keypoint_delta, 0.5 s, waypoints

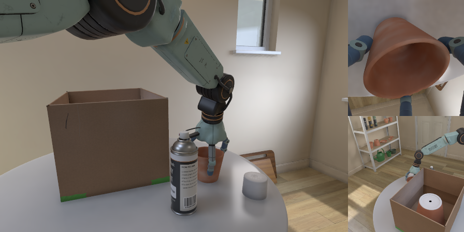R 108 269 625, 1 94 34, 3 -34 94, 87, tips 0 -54 147, 44 26 146, -42 24 147. Camera 337, 0 21 98, 100 0 0

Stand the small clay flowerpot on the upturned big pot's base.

R500453500500494514499504486t500514499i482490497m517491497
